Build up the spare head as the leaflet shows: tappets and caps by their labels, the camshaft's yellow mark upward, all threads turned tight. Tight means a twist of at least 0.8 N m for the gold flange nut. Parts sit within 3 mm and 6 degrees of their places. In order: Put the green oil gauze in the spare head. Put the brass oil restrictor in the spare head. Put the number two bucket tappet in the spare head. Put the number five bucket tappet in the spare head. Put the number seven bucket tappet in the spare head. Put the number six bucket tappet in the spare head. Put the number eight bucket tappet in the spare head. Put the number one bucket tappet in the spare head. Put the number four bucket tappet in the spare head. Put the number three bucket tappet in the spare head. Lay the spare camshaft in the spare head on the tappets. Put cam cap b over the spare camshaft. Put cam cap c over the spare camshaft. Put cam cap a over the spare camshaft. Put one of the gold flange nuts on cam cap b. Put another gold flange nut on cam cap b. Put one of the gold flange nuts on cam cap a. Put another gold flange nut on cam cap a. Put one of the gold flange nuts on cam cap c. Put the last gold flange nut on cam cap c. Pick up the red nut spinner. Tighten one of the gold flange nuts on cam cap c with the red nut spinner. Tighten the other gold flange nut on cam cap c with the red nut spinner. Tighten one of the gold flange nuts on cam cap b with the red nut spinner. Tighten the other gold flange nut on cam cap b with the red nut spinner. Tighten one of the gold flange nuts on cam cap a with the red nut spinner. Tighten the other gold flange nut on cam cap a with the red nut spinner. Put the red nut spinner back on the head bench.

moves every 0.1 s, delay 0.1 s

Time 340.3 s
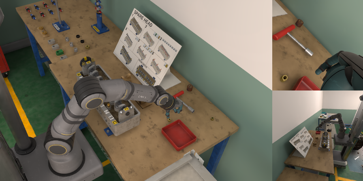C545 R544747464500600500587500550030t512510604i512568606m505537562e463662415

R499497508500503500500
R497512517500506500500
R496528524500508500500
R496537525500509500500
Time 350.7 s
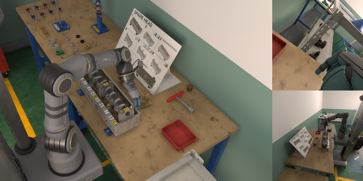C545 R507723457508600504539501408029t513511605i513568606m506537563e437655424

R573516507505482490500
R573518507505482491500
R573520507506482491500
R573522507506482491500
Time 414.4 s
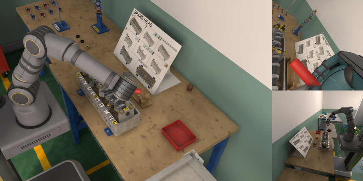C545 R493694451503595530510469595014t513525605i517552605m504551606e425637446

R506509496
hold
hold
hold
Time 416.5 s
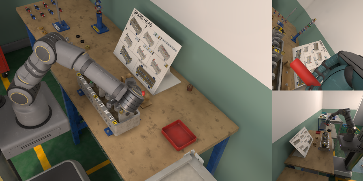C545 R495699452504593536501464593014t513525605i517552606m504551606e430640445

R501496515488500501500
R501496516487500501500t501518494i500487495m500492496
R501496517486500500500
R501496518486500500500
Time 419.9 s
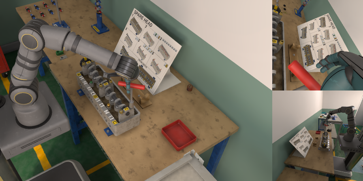C545 R496698463502600502524497597081t513492604i518586605m503586606e418633453

hold
hold
hold
hold
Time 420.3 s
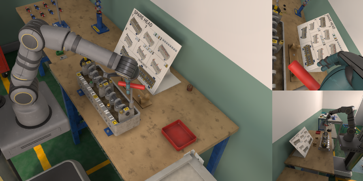C545 R496698463502600502524497597081t513491604i518588605m503587606e418633453

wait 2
R501499500496501501500
R501497500492502502500
R501496501487502503500
R500495501483503505500
R500494501481503505500
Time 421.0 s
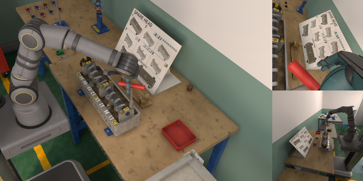C545 R496698463499600494526506596081t513491604i518588605m503588606e417633454

R500494501480504506500
R501495500482503505500
R502496500485503504500
R506497498490501503500
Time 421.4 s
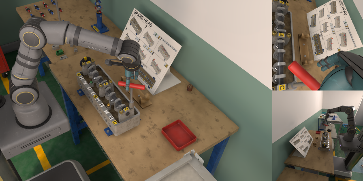C545 R495696462492596474528527592081t513491604i518588605m503588606e418634457

R510498495
R516499489497498501500
R519500481499496500500
R517500467500493500500
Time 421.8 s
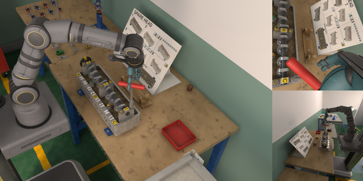C545 R498695461490594467528534590081t513491604i518588605m503588606e421635458

R509500454500492500500
R491500452500491500500
R473500459500490500500
R458500480500490500500
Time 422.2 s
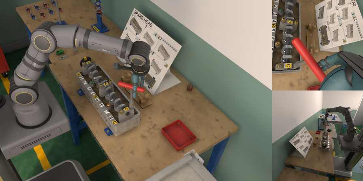C545 R500695447493594467519534592081t513491604i518589604m503588606e424636454

R454500500500490500500i500498501
R464500509
hold
R492500504
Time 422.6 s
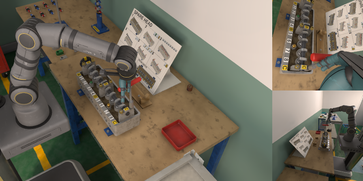C545 R488695446497594466511534593081t513491604i518587605m503588606e414632453

hold
hold
Ri500501500
R501500504500499500500
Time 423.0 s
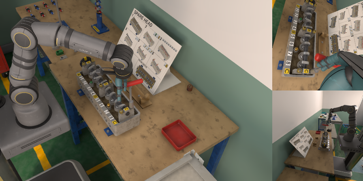C545 R486695446497594466510534593081t513491604i518586605m503588606e412631453

R500500519500497500500
R502500536500494500500
R515501545500491500500
R531501542500490500500
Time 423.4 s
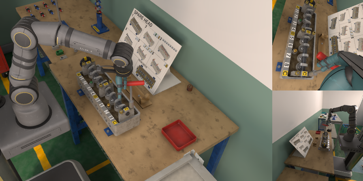C545 R486695451497594466508534594081t513491604i518586605m503587606e412631453

R547501524500490500500m500501499
R554501502500490500500m500501499
R546501476500490500500
R531501458500490500500
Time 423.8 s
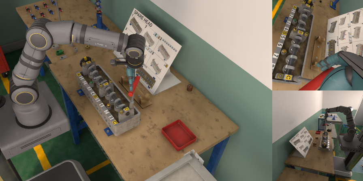C545 R498695460501594466497534594081t513491604i518586605m504588605e424637457

R506500451500490499500e512507489
R483500454500490499500e490493490
R463500472500490499500
R454500494500490500500
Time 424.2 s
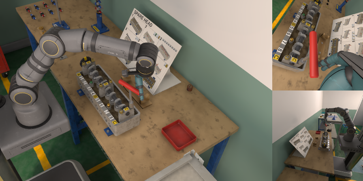C545 R503696447505594466487534593081t513491604i518587605m503588605e431641454

R458500520500490500500
R471500539500490501500
R495500549500490501500
R519500548499490501500
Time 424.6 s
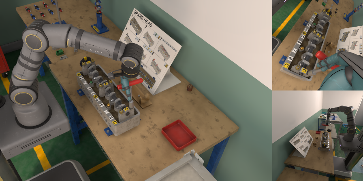C545 R491696449509594467478534591081t513491604i518586605m503587605e419634454

R540500533500490500500m500501500
R552501514500490500500
R550501488500490500500m500501501
R539501467500490500500
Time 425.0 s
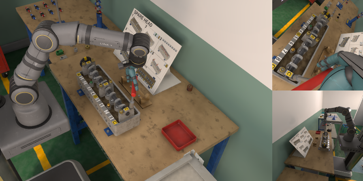C545 R500696461512594468467535588081t513491604i518586605m504588605e428639458

R516501454500490500500
R493501452500490499500m500499500
R471500465500490499500
R457499484500490499500
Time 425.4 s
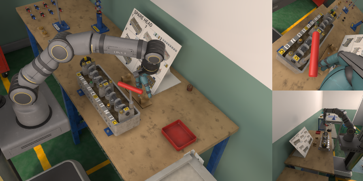C545 R508696449515594469458534584081t513491604i518587605m504588606e437646454

R455500510500490500500
R463500532500490501500
R484501547500490501500
R508500552500490501500
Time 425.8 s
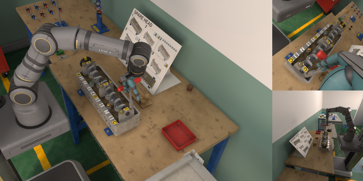C545 R495696449519594471449535579081t513491604i518586605m503587606e425637454

R532500542500490501500
R548500525500490500500
R551501499500490500500m499501499
R545501476500490500500
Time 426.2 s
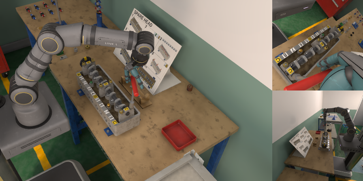C545 R504696462522594473440534572081t513491604i518586605m504588605e436645458

R525501459500490500500
R503501451500490499500
R478500459500490499500
R461500475500490499500m500499501e461463499
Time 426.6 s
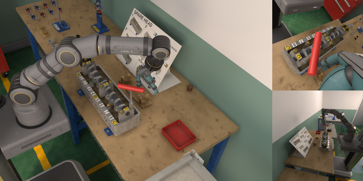C545 R512696453524594476433534566081t513491604i518587605m503588605e443651454

R453500501500490500500
R457500524500490500500
R474500543500490501500m501501500
R493500551500490501500
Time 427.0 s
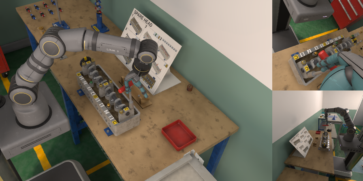C545 R498696451528594479426535557081t513491604i518586605m503586606e428639456

R507501544500492501500
R512501530500495501500
R508505514503497505500m500501499
R503508503506499510500
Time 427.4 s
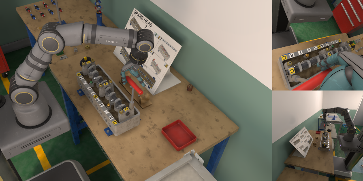C545 R499697464528594481421534551081t513491604i518586605m504588606e431641459

R498513496510499515500
R496517493512500518500
R494517493512500519500
R495516493511500518500
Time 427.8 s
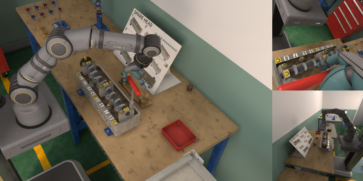C545 R498701464514599491417516553081t513491604i518586605m504588605e438647457

R496511495508500513500m499499501
hold
hold
hold
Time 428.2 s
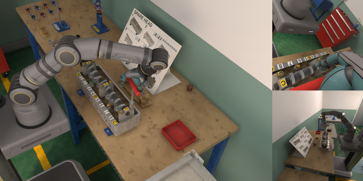C545 R496704463500600500416500554081t513491604i518586605m503587605e443651455

hold
R500500500500502500500
R500500500500514500500
R500500500500527500500
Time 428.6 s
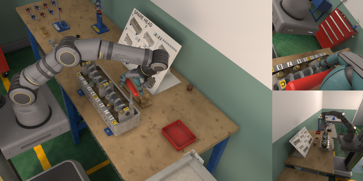C545 R496704463500600500416500554081t513491604i518586605m503587606e443651454

R500500500500541500500
R500499500500550500500
R500499500500555500500
R500499500500557500500
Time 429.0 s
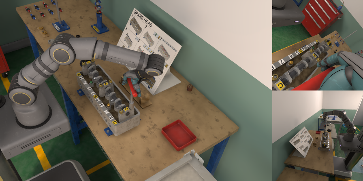C545 R496705463500600500446500584081t513491604i518586605m503587606e435644452

R500499500500557500500
R500499500500557500500
R500499499500557500500
R500499499501556500500
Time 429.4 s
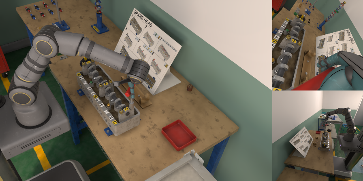C545 R496705463500600499498501600081t513491604i518586605m503587606e426638452

R500499499501548499500
R500500500501540499500
R501500500500533499500
R501500500500530500500
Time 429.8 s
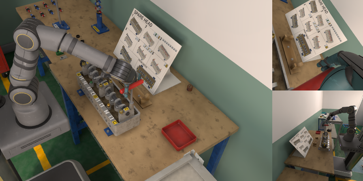C545 R496704463500600500554500584081t513491604i518586605m503587606e411631452

R501499500500529500500
R501499500500529500500
R501499500500529500500
R501500500500528500500
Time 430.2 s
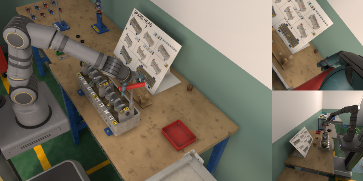C545 R496704463500600500578500562081t512491604i518586605m504587606e405629451

R501500500500529499500
R500500500500529500500m498500500
R501500499500530500500t504501501m497499500
R501500499500530500500t506502501m497496500
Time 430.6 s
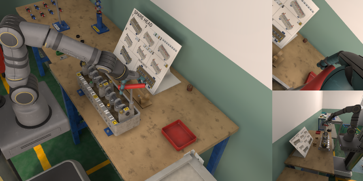C545 R496705463500600500593500537081t507490603i518586605m507592604e400629451

R500500499500531500500t509503502m496494501
R500500500500530500500t508507503i499497501m497493502
R500500501500526499500t508514505i497493502m498491503
R500500500500521499500t510518505i496490502m499489502
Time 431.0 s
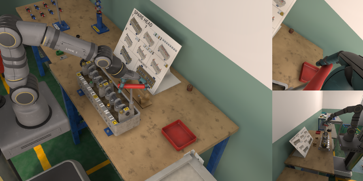C545 R496704463499600500600501508081t501489602i522586605m504594603e398629451

R500500500500517500500t512516505m499489502
R500500499500515500500t514513505i495494501m499490502
R500500499500514500500t516506504i495499500m499492502
R500500498500514500500t517502504i495501500m499493502
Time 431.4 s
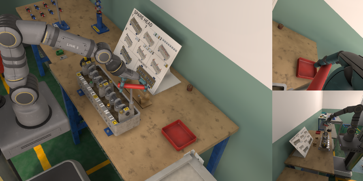C545 R497704463500600500600500494078t495496602i523581607m504593604e398629452

R500500498500514500500t518500504i495503500m499494502
R500500501500499500500t518500504
R500500501t518501504
hold
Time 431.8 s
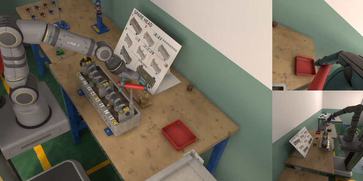C545 R497704463500600501599500489081t494493601i524584606m504594604e398629452

hold
hold
R500500500500505500500t514505504i495499500m501494501
R500500500500508500500t514508504i495497500m501493501
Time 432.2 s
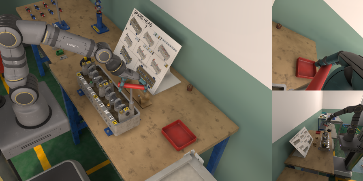C545 R497704463500600501600500494081t498492601i523584606m502593604e398629452

R500500500500509500500
R499500501499509500500
R499500500t516503504i495500500m501495501
Rt517501503i495502499
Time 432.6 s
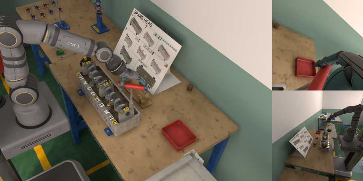C545 R497704463501600501599499490080t495494601i523582606m503592604e398629452

R499500500t518500503m500496501
Rt518500503i494503499
Rt518498503m500496501
hold
R499500500500503501500t518499503
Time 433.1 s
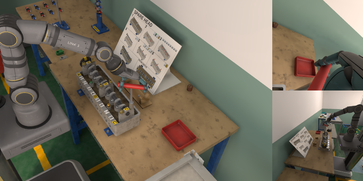C545 R497704463501600500599499489081t495493601i523583606m503593604e398629452

R499500500500492501500t517506505i494498501m500494502
R499499500500480501500t517513506i494494501m500491502
R499498500500469501500t515516506i495491502m500490502
R500497500500462500500t512516505
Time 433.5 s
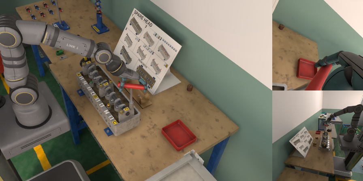C545 R496704463499600501600501502078t501496603i521581607m502592604e398629451

R500496500500458500500t509514503i497491501m502489501
R500494500501450499500
R502491500501441499500
R503491500502447498500t502504500i500498499m500496500
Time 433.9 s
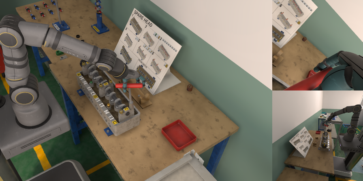C545 R496703463498600500588502547053t511511607i517571608m503582606e401629451

R503493501502463498500t501503500i500498499m500497500
Rt501503499
Rt500485497i500509498m500496500
Rt500490497i500504498m500491499
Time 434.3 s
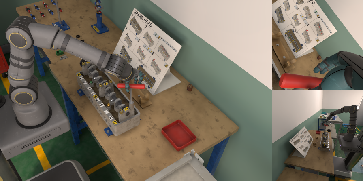C545 R496701463500600501563500578046t513515607i517569607m503578606e409630452

Rt500495498i500497499m500488500
Rt500504499i500491500m500488500
Rt500510500i500489500m500495500
Rt500510500i500496500m500495500
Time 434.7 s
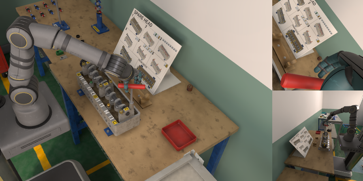C545 R496701463500600501562500578044t512509605i517566606m503565605e409631452

R500500500500494500500t500503500i500494500m500495500
R500499500499475500500t500503500i500494500m500495500
R499498499499456499500t500504500m500495500
R499498498499445499500i500493500m500495500
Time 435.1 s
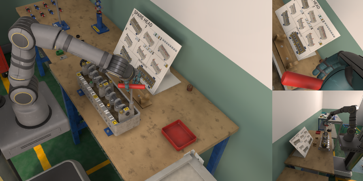C545 R496701463500600500546500589032t512515605i517559606m503560605e414632452

R499498498500447500500t500505500i500493500m500495500
R499499499501463500500t500506500i500493500m500495500
Rt500506500i500493500m500495500
Rt500506500i500493500m500495500
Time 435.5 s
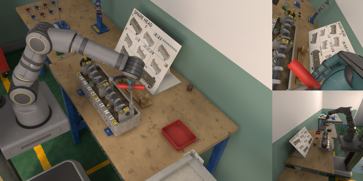C545 R496700463500600500501500600019t513521605i517552606m503554605e424636452

Rt500501500i500498500m500494500
Rm500494500
Ri500499499m500496500
Rt501510498i500492498m500499499
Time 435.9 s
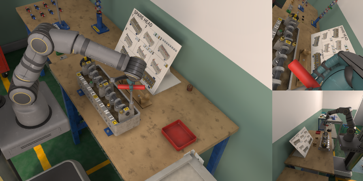C545 R496700463500600500499500600017t512520605i517551606m503549606e424637452

Rt501513497i500491498
Ri500492498
Rm500498499
hold
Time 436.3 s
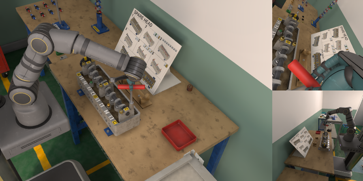C545 R496700463500600500499500600015t513522605i518549606m503550605e424637452

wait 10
Rt501512497i499491497m500497498
Rt502518495i499487495m500495497
R501499500t502521493i499485494m500494497
R501498500
R500492500t502521493
R499486500
R496480500504501500500
